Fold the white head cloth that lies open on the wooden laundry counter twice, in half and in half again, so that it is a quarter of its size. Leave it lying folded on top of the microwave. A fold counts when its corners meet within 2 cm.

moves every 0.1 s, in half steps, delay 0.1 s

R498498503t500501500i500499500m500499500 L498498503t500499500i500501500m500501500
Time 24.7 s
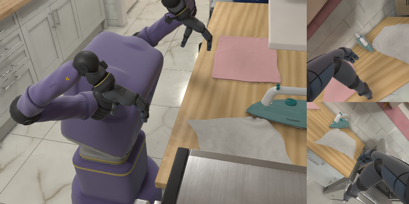C537 R468654436499600500596501473083t517489604i526592607m507592607e384652447 L526647530499600500404499526082t517511604i526408607m507408607e522639601

R514506504500498500500t500503501i500498500 L498504496t500497501i500503500
R537518505500494500500t500507502i500494501m500497501 L498514489t500493502i500505501m500503501e496496502
R562532504500490500500i500498501m500499501 L497522482500502500500t500499500i500502500m500502500e493492503
R577542506498486499500t500512502i500494501m500497500 L497522482t500499501e492490502
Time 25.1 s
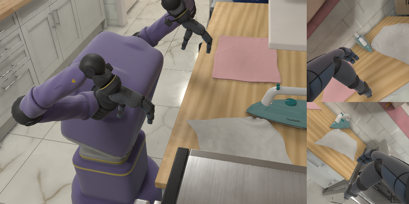C537 R474657436499600500597501476081t517493605i526589607m507589607e386651445 L526650528499600500404499526080t517507605i526411607m507411607e522639601

R584548506500486500500t500501500i500497499m500497499 L495526478498502499500t500498501i500501500e492492497
R587548505501486498500t500500499 L496532473498502499500t500491502i500505501m500502500e492494495
R587546505499486497500t500498499i500497499m500497499 L497536472t500495501i500503500m500501500e495502485
R587546505499486497500i500498500m500499500 L496536469500502500500t500486502i500511501m500505501
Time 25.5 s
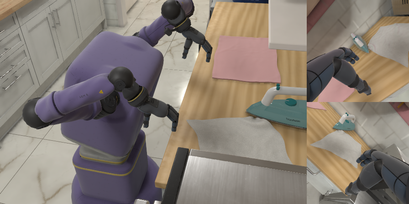C537 R492668437499600500599501486073t517498606i526586606m507586606e398649439 L526657522500600500404500528074t517503607i526413607m507413607e520636600

R586546507501486498500t500511501i500492501m500495501 L496536469t500501499i500504500m500504500e501512477
R587546505501486498500t500504500i500494500m500494500 L496536469500502500500t500504499i500499500m500499500e494502480
R588546506499486497500t500503500 L495534471498504499500t500498500i500504500m500501500e490496482
R586546507499486497500t500501499i500496499m500496499 L495534471t500500499i500503499m500503499e487496483
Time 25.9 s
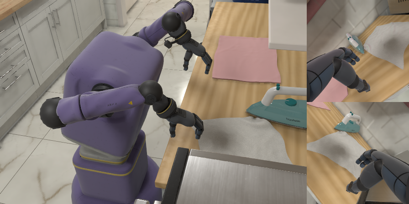C537 R514680438499600500600501498061t517503606i526579607m507579607e417645434 L525666514500600500405500530069t517501606i526416607m507416607e518637595

R581548507499486497500i500495500m500495500 L497536472500502500500i500503499m500503499e491504477
R573546504499488497500t500503499i500496500m500496500 L498534473t500501499i500503499m500503499
R559542504498492499500t500507500i500494500m500496500 L496532473500502500500t500498499i500505500m500505500
R543538506498496499500t500502500i500499500m500499500 L496532473498502499500t500497500i500504500m500502500
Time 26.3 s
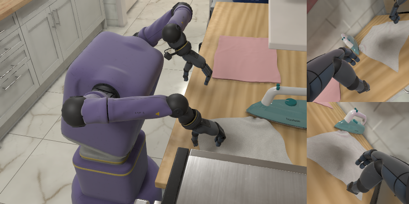C537 R529690438500600500600500507054t517505605i526575606m507575606e429644433 L525674508499600500405499531063t517499606i526420606m507420606e516638591

R533534504t500499500 L495526478498502499500t500487500i500510500m500505500
R528536504501498498500t500498500 L495520485t500495500i500504500m500502500
R526534504 L498514489t500489500i500509500m500505500
R521532504 L499514490t500504500i500499500m500499500
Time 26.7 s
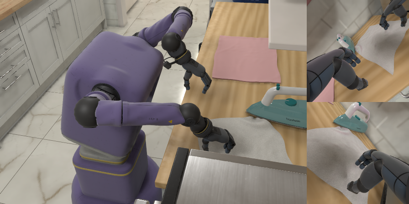C537 R536699439500600500600500509052t517506605i526574606m507574606e438645433 L524679503500600500405500532049t517490606i526426606m507426606e517641586

R512520503 L499508494i500499500m500499500
R503508502 L498502499
hold
hold
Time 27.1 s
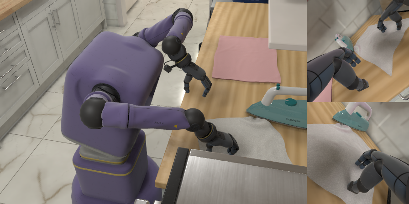C537 R539703439500600500600500509052t517506606i526574606m507574606e442646433 L524681502500600500405500532053t517494606i526426606m507426606e517642585

hold
hold
R498496503 L498496503
R497492505 L497494505
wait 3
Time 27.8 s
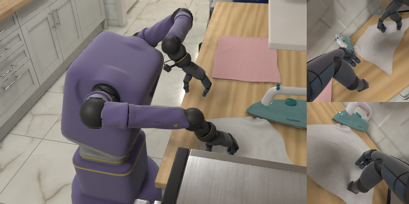C537 R539703439500600500600500509052t517506606i526574606m507574606e442646433 L524681502500600500405500532053t517494606i526426606m507426606e517642585

hold
R498498503
R498500503
hold
R497500501
R497500501
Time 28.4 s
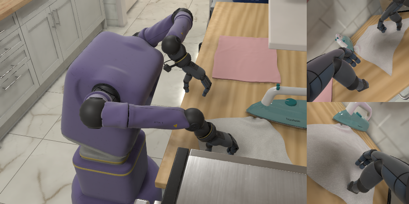C537 R539703439500600500600500509052t517506606i526574606m507574606e442646433 L524681502500600500405500532053t517494606i526426606m507426606e517642585

R498500503
R498500503
R498500503
R482500510500510500500
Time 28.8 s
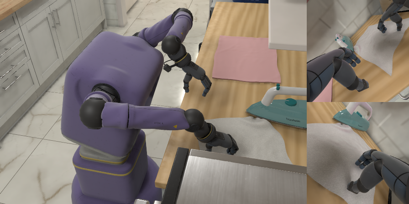C537 R539704439500600500600500509052t517506606i526574606m507574606e442647433 L524681502500600500405500532053t517494606i526426606m507426606e517642585

R464500520500520500500
R456498529498522499500
R455500530498524499500
R456502529499524502500
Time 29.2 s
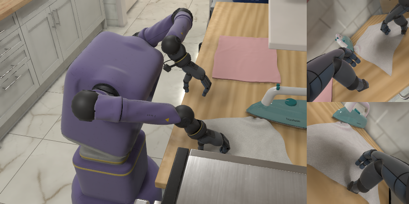C537 R532705443500600500600500495052t517506606i526574606m507574606e437641436 L524681502500600500405500532053t517494606i526426606m507426606e517642585

R456502529499524502500
R455502530500524500500
R454502532502522501500t500499500
R460504529502520501500
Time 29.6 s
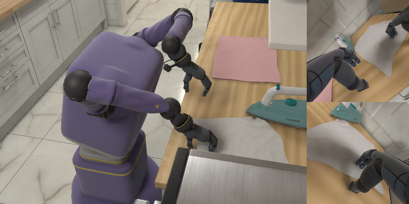C537 R521705450500600500597500475051t516508605i526574606m507574606e430628448 L524681502500600500405500532053t517494606i526426606m507426606e517642585

R468502525500516500500t501497500
R478502517500510500500
Rt502496500
hold
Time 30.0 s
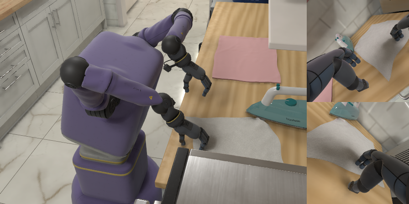C537 R517705453500600500595500467051t516508605i526574606m507574606e428624454 L524681502500600500405500532053t517494606i526426606m507426606e517642585

Rt502495500
R499494502
R496476500t502495500e486516477
R490452496t500499500e468534458
R478436486t499501500e451554443
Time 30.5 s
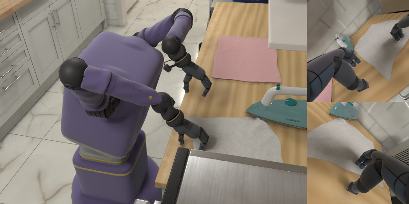C537 R516703453500600500595500467055t518504605i526574606m507574606e426625452 L524681502500600500405500532053t517494606i526426606m507426606e517642585

R468428475t499502500e445560446
R459430464e446550466
R452438460499498502500
R458452466
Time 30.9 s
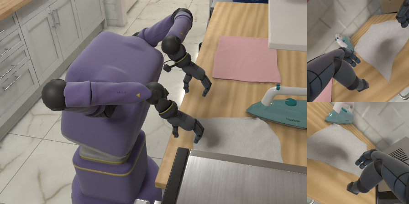C537 R509688446500600500595500468054t517505605i526574606m507574606e410639441 L524681502500600500405500532053t517494606i526426606m507426606e517642585

R468468475
R483482489
R494492498
hold
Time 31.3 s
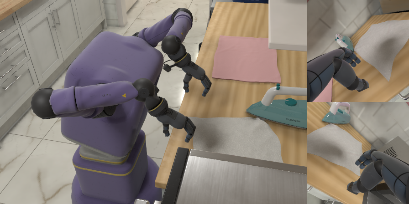C537 R504682441500600500595500468054t517505605i526574606m507574606e406642441 L524681502500600500405500532053t517494606i526426606m507426606e517642585

hold
R527510503500492500500
R557522503500482500500
R582534502500474500500 L501498503
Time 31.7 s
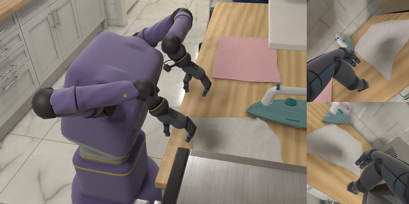C537 R508684441500600500596500472054t517505605i526574606m507574606e412641438 L524681502500600500405500532053t517494606i526426606m507426606e517642585

R591538503500472500500
R586544503501474498500
R576546503499476497500
R554542504499484497500
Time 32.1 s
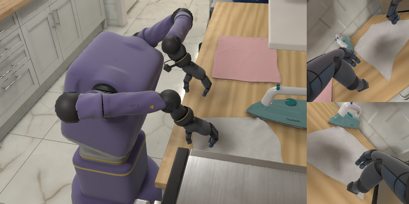C537 R525692441499600500599501490054t517505605i526574606m507574606e427642435 L524681502500600500405500532053t517494606i526426606m507426606e517642585

R538540503499492497500
R527536503499496497500
R517532504
R507518504
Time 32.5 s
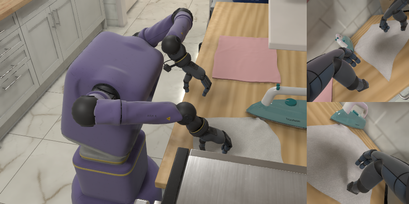C537 R535703441500600500600500498054t517505605i526574606m507574606e439645433 L524681502500600500405500532053t517494606i526426606m507426606e517642585

R501504503500500500500
hold
hold
hold
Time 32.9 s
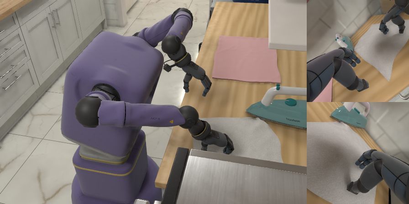C537 R536705441500600500600500499054t517505605i526574606m507574606e439645433 L524681502500600500405500532053t517494606i526426606m507426606e517642585

R498498503
R498500503
R498502503
R496502502500502500500
R479502503500510500500
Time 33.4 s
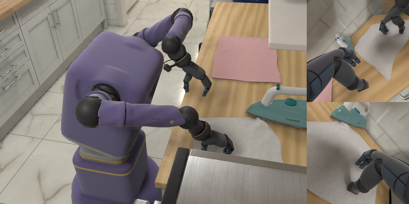C537 R536705441500600500600500498054t517505605i526574606m507574606e439645434 L524681502500600500405500532053t517494606i526426606m507426606e517642585

R461502506500518500500
R452502512500522500500
R453502518500522500500
R454502528499524502500
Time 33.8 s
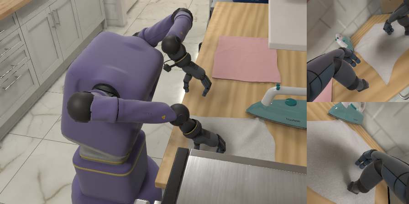C537 R528705443500600500599500485053t517506605i526574606m507574606e434642435 L524681502500600500405500532053t517494606i526426606m507426606e517642585

R456504536499524502500
R460502536500522500500
R468502532500518500500t501499501
R480502520500510500500
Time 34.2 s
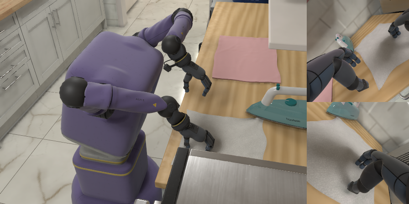C537 R520705450500600500595500468052t516507605i526574606m507574606e428632444 L524681502500600500405500532053t517494606i526426606m507426606e517642585

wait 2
Rt500497500
R496504502
R496506502
R496508502
Rt501497499
R493508500
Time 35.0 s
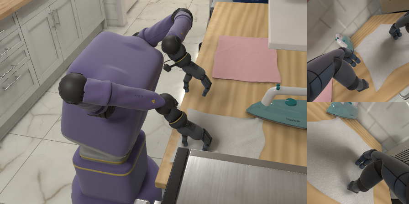C537 R519705451500600500594500467052t516507606i526574606m507574606e428632444 L524681502500600500405500532053t517494606i526426606m507426606e517642585

R486508496t501496499
R478508490
R473508487
R473508487
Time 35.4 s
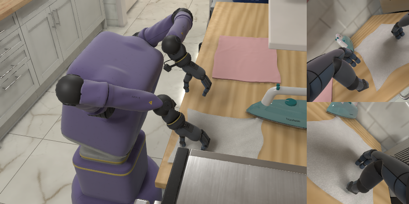C537 R517705450500600500594500467053t519506605i526575606m507575606e426633443 L524681502500600500405500532053t517494606i526426606m507426606e517642585

R473510487t497497500
R473510487
R481510493t496498501
hold
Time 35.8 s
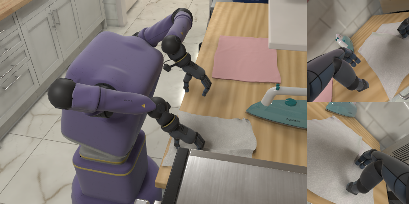C537 R512705447500600500594500467055t518504605i526575606m507575606e420635442 L524681502500600500405500532053t517494606i526426606m507426606e517642585

Rt496499501
hold
R494506501t498500500i500499500 L498498503
R500482504t499506500i500496500m500498500e502512489 L501496517
R511458512t500514499i500491499m500495500e506510490 L504494531
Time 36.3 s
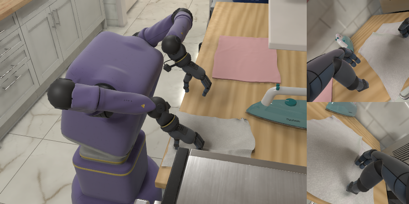C537 R512705448499600500594501467055t516504606i526574606m507574606e419636441 L524681503500600500405500532053t517494606i526426606m507426606e517642586

R538448529t502524497i500484497m500491499e537496498 L504492538
R560458548499498502500t502525495i500481496m500490498e573486504 L503492540
R578474557t500493500i500503501m500503501e595490504 L505494544
R584486561502498501500t499487502i500506502m500506502e605502503 L505494551
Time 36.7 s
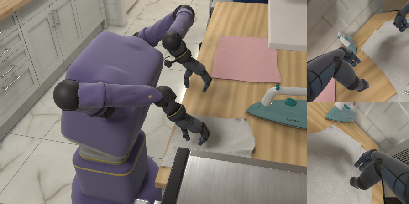C537 R522696454498600499594501467018t518527603i526561605m507561605e432634442 L526680510500600500405500532053t517494606i526426606m507426606e520640594

R588492563e608510505 L505494555
R586492562500498500500t500496500i500501500m500501500e607516511 L506492554
R585492564500498500500e606522516 L507492552
R583494563502498501500t500503500e604530519 L505494551
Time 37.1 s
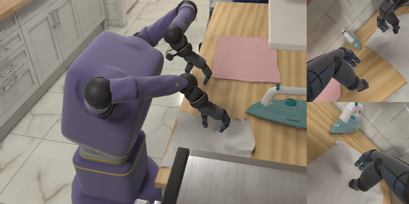C537 R542695468497600500595503469040t517513606i526568607m507568607e454637444 L527679522500600500405500532053t517494606i526426606m507426606e524639605

R578500557t500501500i500498500m500498500e597538519 L505492551
R569508549501498498500e588546518 L507492549
R555516540e576558508 L504494538
R541522529500498500500e563570498 L502496527
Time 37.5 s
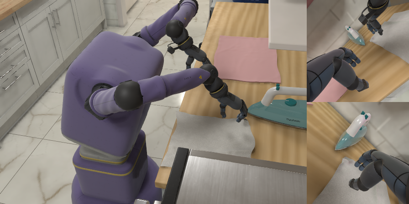C537 R558696479497600500595503470037t517514606i526566606m507566606e473647447 L529678532500600500405500532053t517494606i526426606m507426606e525639614

R530526519e554574494 L500496522
R522526514e544576490 L500496522
R512514508e525550497 L500496514
Re513520501
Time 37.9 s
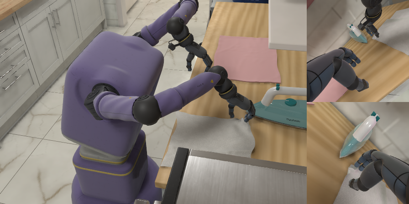C537 R565701483496600501596504471037t517514606i526566606m507566606e480658446 L530678536500600500405500532053t517494606i526426606m507426606e526639618

hold
hold
hold
hold
hold
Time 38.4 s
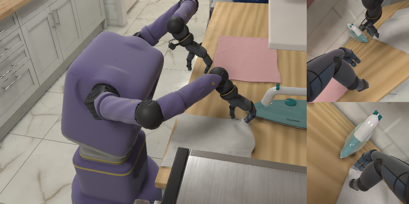C537 R565702483497600501596503471037t517514606i526566606m507566606e481660445 L530678537500600500405500532053t517494606i526426606m507426606e526639618

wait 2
R496504502
R496516502
R498520503
R498514503500502500500
R496512502
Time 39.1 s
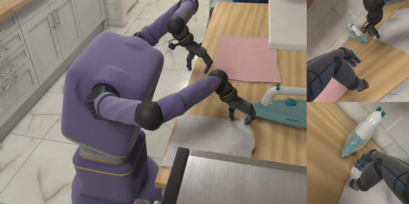C537 R565705483497600501596503471036t517514606i526566606m507566606e481661445 L530678537500600500405500532053t517494606i526426606m507426606e526639618

hold
hold
R497512501
hold
hold
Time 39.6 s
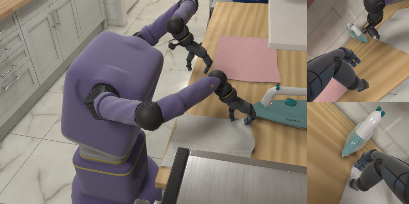C537 R565705483498600500595502470036t517514606i526565606m507565606e481661445 L530678537500600500405500532053t517494606i526426606m507426606e526640618

R496512502501500503500i500501501m500501501
R496512502500500500500
R496514502498500499500
hold
R497516501t500497500i500505501m500505501
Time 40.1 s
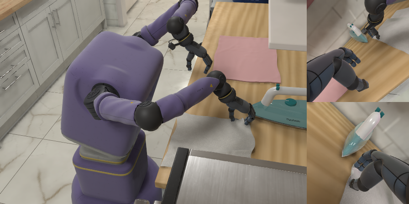C537 R565705484500600500595500470036t516514605i526566606m507566606e481661444 L530678537500600500405500532053t517494606i526426606m507426606e526640618

R500516500i500506501m500506501
R502516497t501493501i500509501m500509501
R503516495t501492500i500510500m500510500
R503516495t501492500i500510500m500510500 L498498499
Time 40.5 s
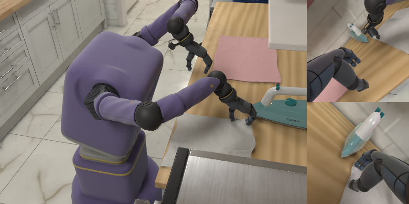C537 R566705483500600500595500470046t517510606i526572607m507572607e481662445 L530678537500600500405500532053t517494606i526426606m507426606e526640618

R505516496t500490500i500510500m500510500
R505516496501500503500t500489500i500510500m500510500
R503516495t500487499i500511499m500511499
R503516495t500486498i500512499m500512499
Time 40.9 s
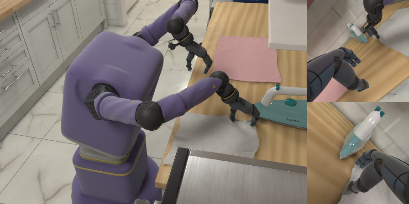C537 R568705482500600500595500470059t518504606i526579607m507579607e482662445 L530678537500600500405500532053t517494606i526426606m507426606e526640618

R503516495t499485498i500509500m500513499
R502514497t499488498i500501500m500509499
R499514497501500503500i500498500
Rt499500500i500497501m500503500
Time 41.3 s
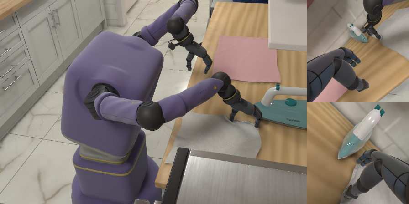C537 R569706481500600500595500470080t517491604i526586606m507586606e482662445 L530678537500600500405500532053t517494606i526426606m507426606e526640618

Rt500513502i500492501m500497501
Rt500522503i500487501m500493501
Rt501524502i500485501m500491501e514536497
Ri500487500
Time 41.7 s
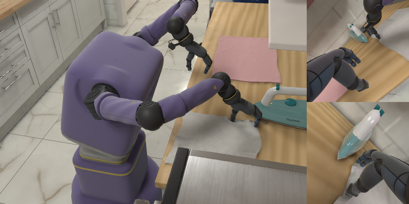C537 R569705482500600500595500470061t516503606i526580607m507580607e483664445 L530678537500600500405500532053t517494606i526426606m507426606e526640618

R498516499t501512500i500492500m500497500
Rt501506499m500499500
Rt501503499i500497500m500499500
Rt501502499
Ri500497500m500498500
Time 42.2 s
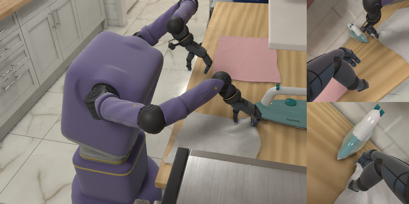C537 R569705481499600500595501470050t516509606i526575607m507575607e483666445 L530678537500600500405500532053t517494606i526426606m507426606e526640618

hold
Rt500501500
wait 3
Rt501501500i500499500
R496514500t501500500 L500498500500502500500t500496500i500505500m500505500
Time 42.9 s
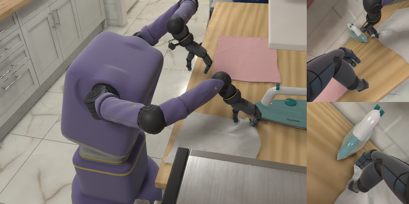C537 R569705481500600500595500470050t516509605i526574606m507574606e483666445 L530678537500600500405500532053t517494606i526426606m507426606e526640618

R494498498t501498500i500501500m500501500 L513498491497512493500
R492476497501498503500t500496500i500502500m500502500 L525498480494522487500t500492500i500505500m500505500
R489458491500494500500t500488500i500510500m500510500e495494497 L531502470494526484500t500496500i500505500m500505500
R484448485500488500500t500495500i500503500m500503500 L534504462492528486500t500493500i500505500m500505500
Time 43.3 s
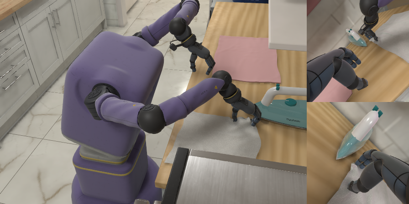C537 R568701480499600500596501472057t517505606i526577606m507577606e482664444 L535678532507600496411508544041t517488606i526431607m507431607e528642618

R477458476500482500500t500493500i500506500m500506500 L539508446491530485500t500497500i500505500m500505500
R474464469500480500500t500499500i500501500m500501500 L546514432489530484500t500492500i500505500m500505500
R468474461500476500500i500501500m500501500 L549518420488528485500i500505500m500505500e519536462
R465482459500472500500t500503500i500497500m500497500 L549518415487526487500t500492500i500509500m500509500
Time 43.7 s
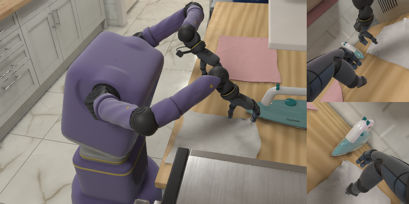C537 R563694473498600500599502487066t517499606i526581606m507581606e475663439 L545681517516598486424521562028t517482606i526437607m507437607e532649613

R464490456500472500500t500506501i500495500 L548518414487526487500t500498499i500503499m500502499
R466498457499472502500t500503500i500497500m500497500 L549522415489526488500t500489497i500508498m500505499
R466502457500472500500t500505500i500496500m500498500 L549522420489524488500t499496500i500505500m500505500
R466506460500474500500t501514500i500490500m500495500 L544524424489522488500i500504501m500504501
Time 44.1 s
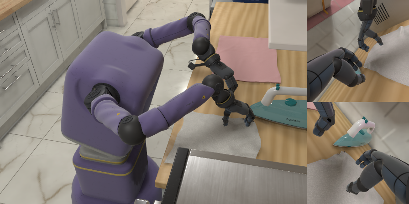C537 R555693463498600500600502508058t517504606i526578606m507578606e466667432 L556686498520595475439533573013t517474605i526445606m507445606e535659602

R472514466500478500500t500499500i500498500m500499500 L535526437492516490500t500500501i500503501m500503501
R478522472498484499500t500509499i500491499m500495499e474506486 L527526453494510494500t500497500i500504500m500504500
R483528478500490500500t499495499i500501500m500501500e482502491 L521526464497506498500t500495500i500504500m500504500
R488528485500492500500e488510492 L519528467i500503500m500503500
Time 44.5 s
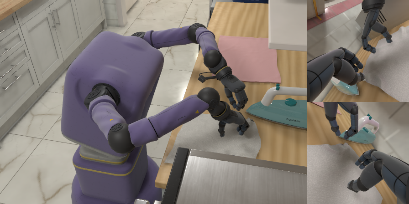C537 R551697457499600499598501520046t517511606i526572606m507572606e460669428 L562691487522592469448538576009t517473606i526448607m507448607e534665594

R494530491t500495500 L516528472t501493498i500505498m500503499
R496528495 L512524477498500499500t500498500i500501500m500501500e491518470
R497516498 L508514488
R497504501
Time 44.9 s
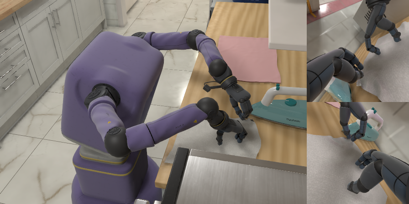C537 R550704454498600500597502523053t517506606i526574607m507574607e457671427 L566697480522592468448539576001t517468605i526451606m507451606e533670587

L498498503
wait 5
L497496505
hold
hold
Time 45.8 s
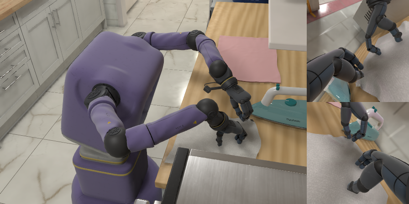C537 R550704454498600500597502523053t517506606i526574607m507574607e457671427 L566697480522592468448539576002t517469606i526451607m507451607e533670587

hold
L509502501500488500500
L517508499500478500500e492516476
R499498502 L520512498498472499500e491524473
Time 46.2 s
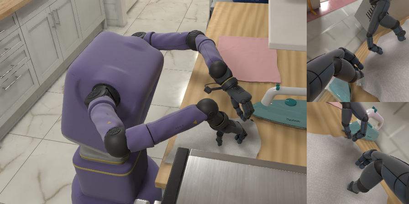C537 R550704455498600500597502523053t517506606i526574607m507574607e457671427 L567698480524592470444539573002t517469606i526451607m507451607e532670586

R499500502 L522514500497472501500
L514518500499478502500
L506522502500486500500
R498498503 L502514504
